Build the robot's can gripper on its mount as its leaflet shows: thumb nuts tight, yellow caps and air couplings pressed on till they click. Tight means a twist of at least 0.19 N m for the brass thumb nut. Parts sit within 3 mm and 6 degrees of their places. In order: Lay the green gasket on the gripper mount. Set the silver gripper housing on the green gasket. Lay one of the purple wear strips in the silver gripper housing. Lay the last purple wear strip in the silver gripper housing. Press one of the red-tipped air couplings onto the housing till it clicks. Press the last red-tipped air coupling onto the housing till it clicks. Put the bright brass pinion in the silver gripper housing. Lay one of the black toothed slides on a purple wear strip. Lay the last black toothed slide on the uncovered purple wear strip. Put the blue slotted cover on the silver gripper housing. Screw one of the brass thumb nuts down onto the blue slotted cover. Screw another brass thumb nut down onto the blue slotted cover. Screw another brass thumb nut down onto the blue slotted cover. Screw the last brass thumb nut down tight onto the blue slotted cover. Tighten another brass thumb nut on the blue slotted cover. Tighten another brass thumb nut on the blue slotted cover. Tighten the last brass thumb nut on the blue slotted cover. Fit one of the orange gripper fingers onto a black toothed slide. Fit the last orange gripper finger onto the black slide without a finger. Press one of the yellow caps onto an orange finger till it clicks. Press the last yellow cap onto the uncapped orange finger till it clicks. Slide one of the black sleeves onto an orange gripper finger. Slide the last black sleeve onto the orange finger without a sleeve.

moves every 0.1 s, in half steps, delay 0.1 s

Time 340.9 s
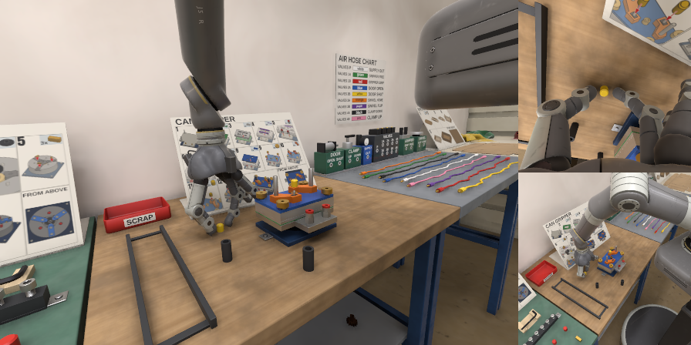C512 R474552372501600501568499574027t500474675i530624657m500525678r470625657e498408312

Rt500504500m500495500
hold
Rm500495500
Rt500504501m500495500
Rt500504501m500495500
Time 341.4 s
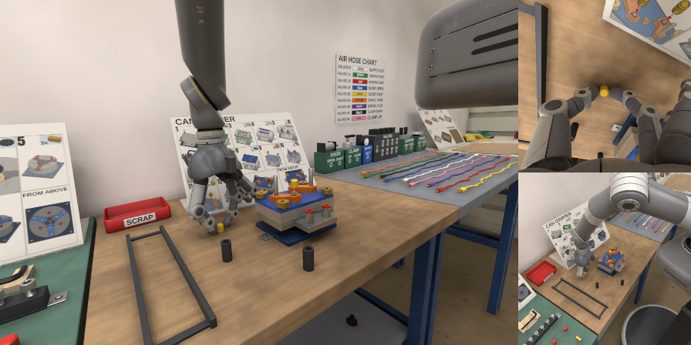C512 R474552372501600501568499574019t500478675i530624657m500520678r470625657e498408312

R500498500t500504500m500495500
Rt500505500m500495500
Rt500502499m500497499
Rt500505498i500496504m500492496r500497502
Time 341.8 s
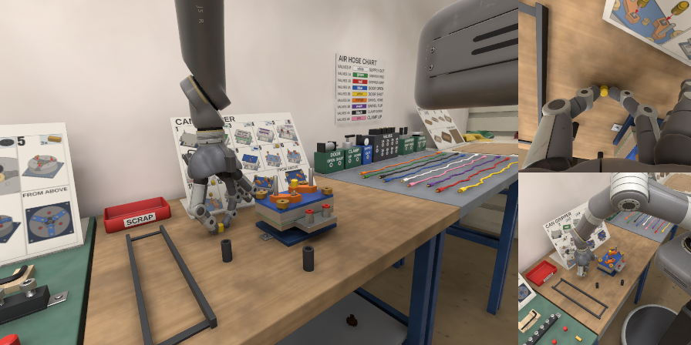C512 R474552372501600501568499574012t500481676i530624657m500516679r470625657e498408312

Rt500507497i500493506m500488495r500493506
Ri500493506m500488495r500493506
R500492500t500508497i500492506r500492506
R500480500i500492506r500492506
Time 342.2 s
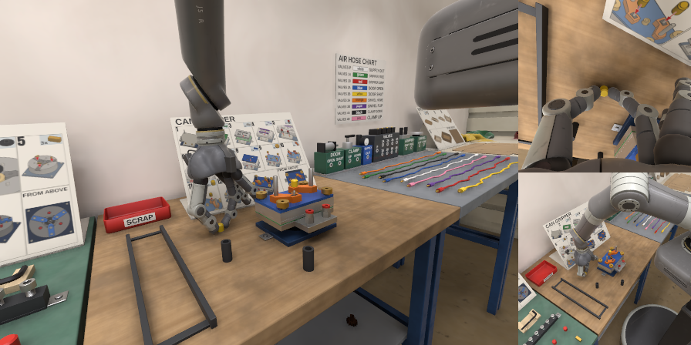C512 R474552372501600501568499574011t500481676i530618663m500515678r470618662e498408312

R506464499i500492506r500492506
R517450499500498500500i500492505r500492505
R534438498500496500500i500492505r500492505
R550428496500496500500i500493504r500493504
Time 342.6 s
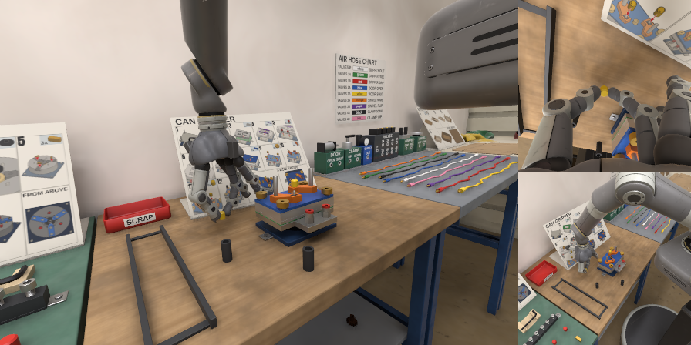C512 R476543372501600501567499574011t500481676i530608670m500515678r470608670e501402311

R566422491499496498500i500493504r500493504
R574422485
R581424480i500495502r500495502e560430472
R585432479e563436470
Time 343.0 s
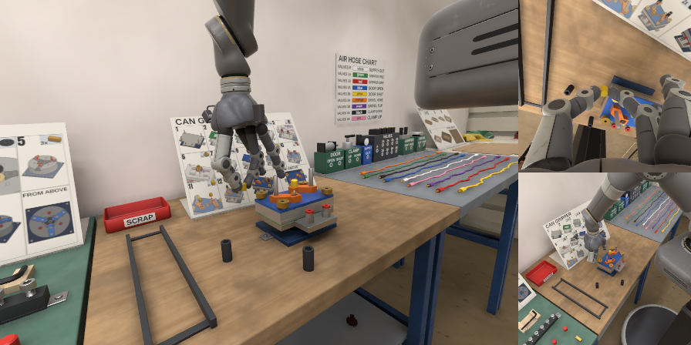C512 R491526369500600501565499576011t500481676i530601674m500515678r470601674e512386307

R586452478499502498500i500497501m500488495r500497501
R589480479499504498500i500496502r500496502
R578510484
R554534494499504498500
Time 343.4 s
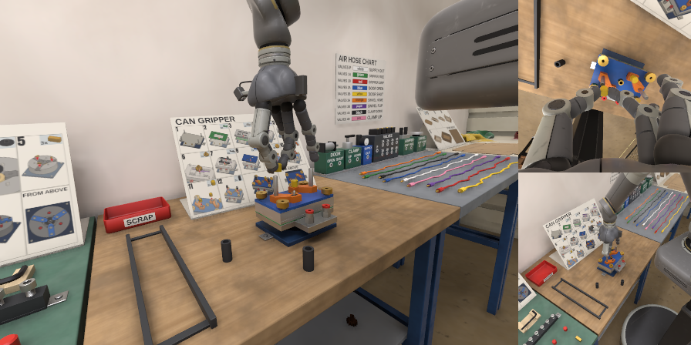C512 R512519364500600501566499575011t500481676i530595676m500515678r470595676e527372304

R531540502
R514534503
R504520500
hold
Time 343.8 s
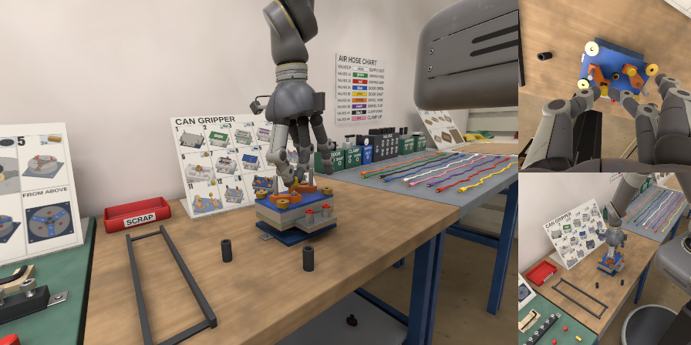C512 R516526365501600501568499574011t500481676i530594677m500515678r470594677e525375309

hold
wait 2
R500502500
R500506500
R498510501
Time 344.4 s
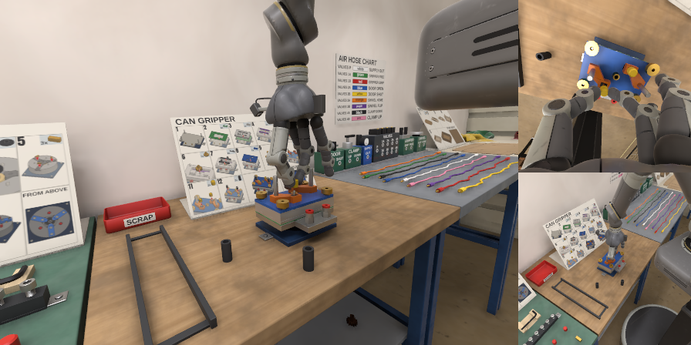C512 R516526364501600501568499574011t500481676i530594677m500515678r470594677e524375310

R499510503
R500510500500502500500
R502510499
R502510499
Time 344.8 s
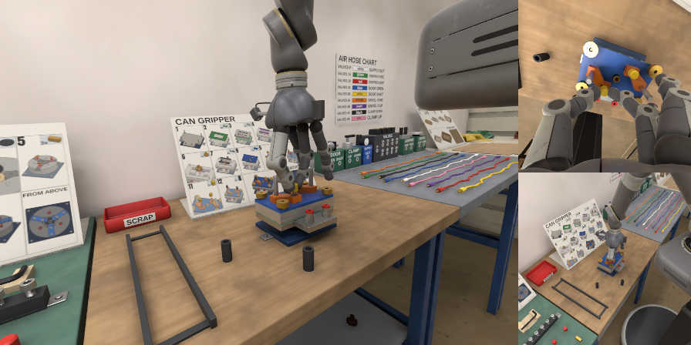C512 R516529365501600501568499573011t500481676i530594677m500515678r470594677e523377311

R500510500
R500510500
R500506500
hold
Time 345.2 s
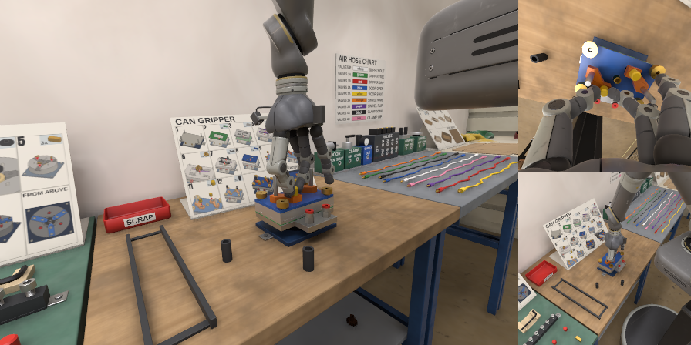C512 R516531365501600501568499573010t500481676i530594677m500515677r470594677e522378312

hold
R501500502t500504499m500494498
Rt500501500m500499500
Rt500499500m500501500
Rt500497500m500503500
Rt500496500m500504500
Rt500494500i500509496m500507500r500509496
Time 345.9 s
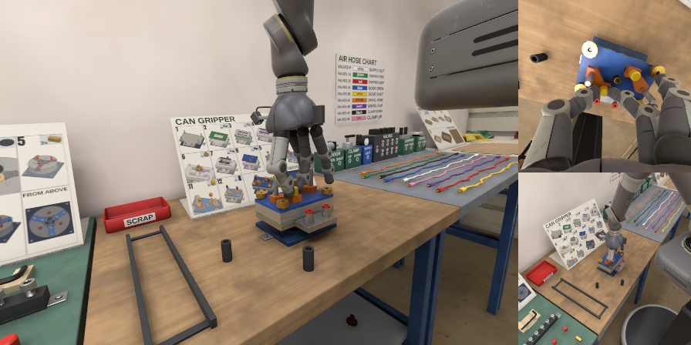C512 R516530365501600501568499573014t500479676i530594677m500517678r470594677e522378312

Ri500517491r500517491
R500498500t500498499i500518489r500523486
R500496500i500515490r500519487
R502486499i500514490
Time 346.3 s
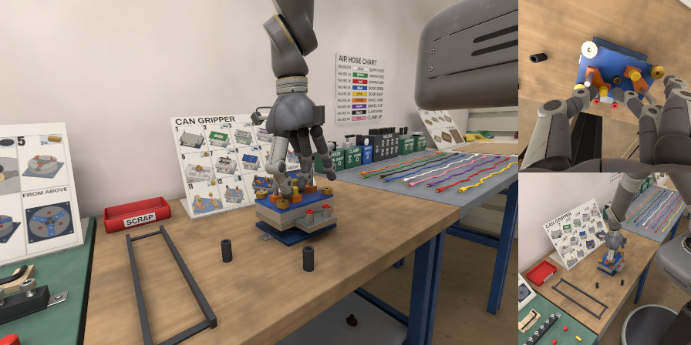C512 R516531365501600501568499573025t500474676i530609669m500523678r470610668e522378312

R503474497i500511491r500506494
R511480471501512497500i500507494r500504496
R520498439500528496500r500504496
R510522411501540497500i500502498r500503497e485504441
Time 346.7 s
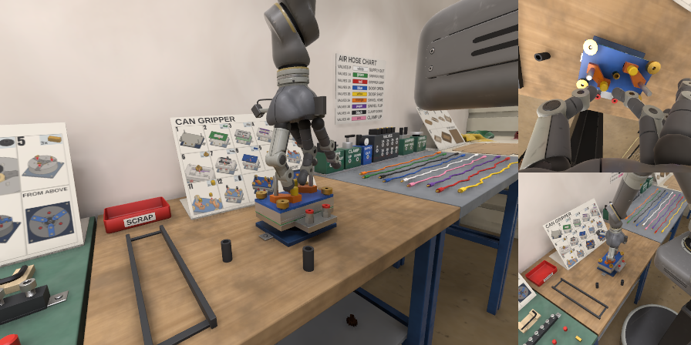C512 R517527362502600501571498571025t500475675i530623659m500523678r470620661e525375308

R499544398503548497500e470520435
R494552405503546497500
R491548419501538497500r500503497
R493534442499526498500r500506494
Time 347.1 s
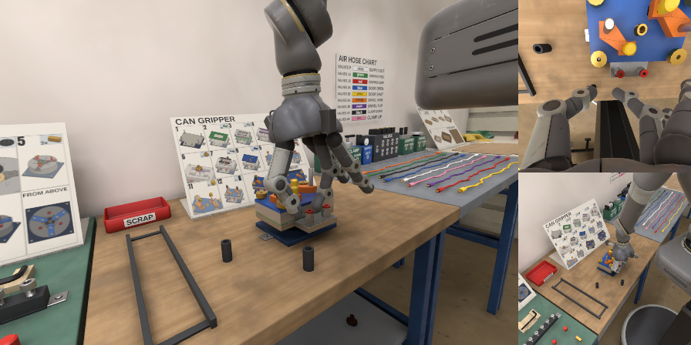C512 R518535342505600502590495543025t500475675i530624657m500523678r470618663e520378295

R496522465500516500500r500507494
R497512484500508500500
R499504494r500504497
Rr500503497
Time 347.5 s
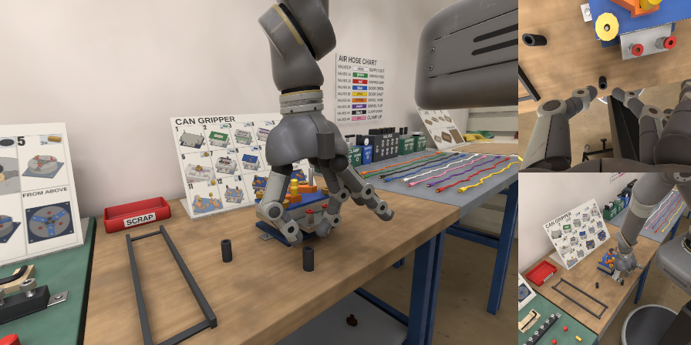C512 R517540333506600501595494530025t500475675i530624657m500523678r470622660e516382290

hold
R501500502t500497500m500503500
R501508502
R501520502
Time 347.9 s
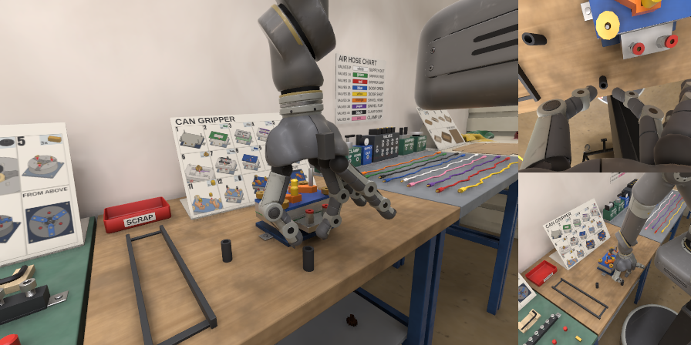C512 R516540333506600501595494530026t500474675i530624657m500524678r470625657e516382290

R501528502
R501530502
R500524500
R500518500
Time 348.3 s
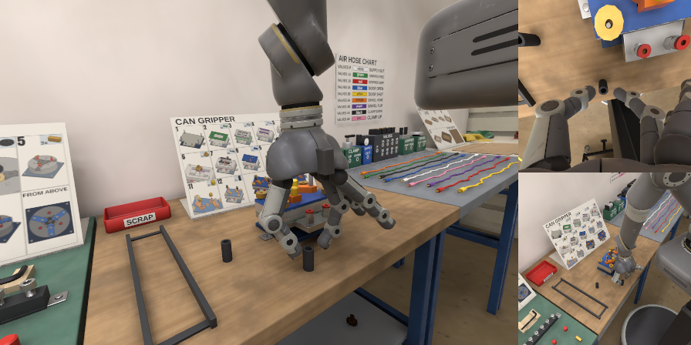C512 R516546334506600501595494530031t500472675i530624657m500526678r470625657e512386294

R498510501
R500506500
hold
hold
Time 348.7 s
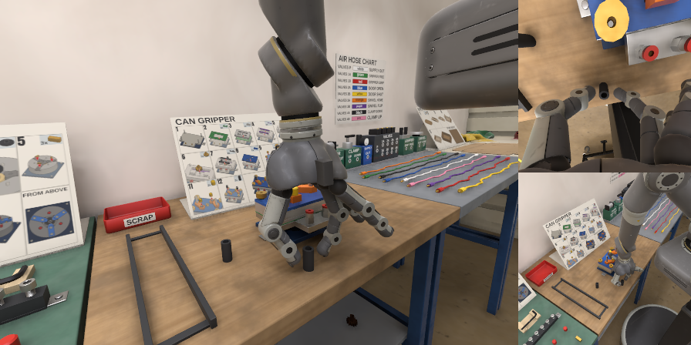C512 R516549334506600501595494530031t500472675i530624657m500526678r470625657e510388296

R500500500
hold
Rt500502500m500497500
Rt500504500m500496500
Rm500496500
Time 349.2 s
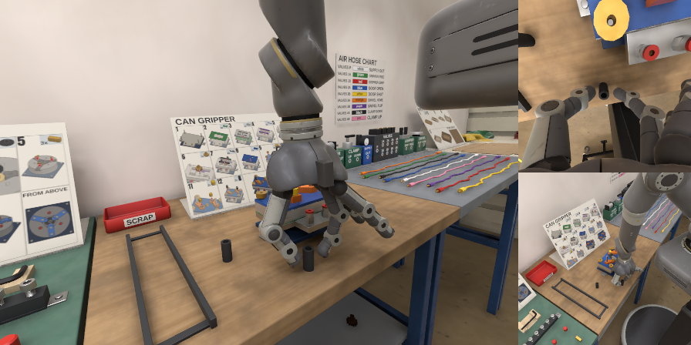C512 R516549334506600501595494530029t500472675i530624657m500525678r470625657e510388296

Rt500504500m500496500
Rt500504500m500496500
Rm500496500
Rt500504500m500496500
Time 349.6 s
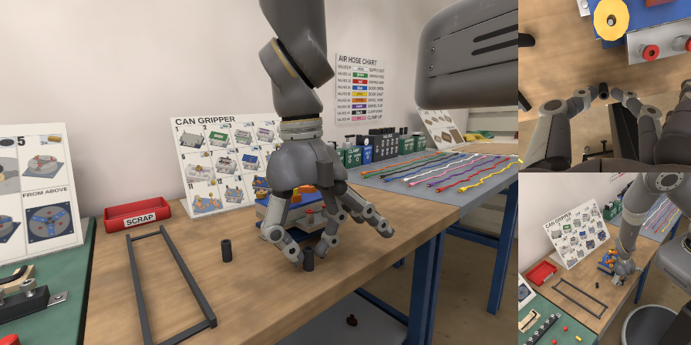C512 R516549334506600501595494530020t500477675i530624657m500520678r470625657e510388296

Rm500496500
Rt500503500m500496500
Rt500499500m500498499
Rt500504499i500497503m500492497r500496503
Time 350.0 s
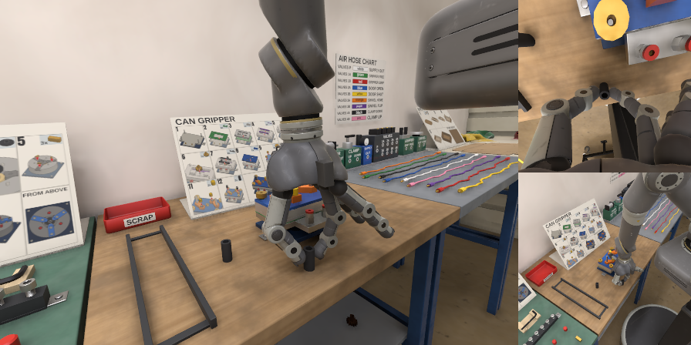C512 R516549334506600501595494530014t500480675i530624657m500517678r470625657e510388296

Rt500508497i500494505m500486494r500493506
Rt500511496i500493506m500484494r500493506
Rt500511496i500492506r500492506
Ri500492506r500492506
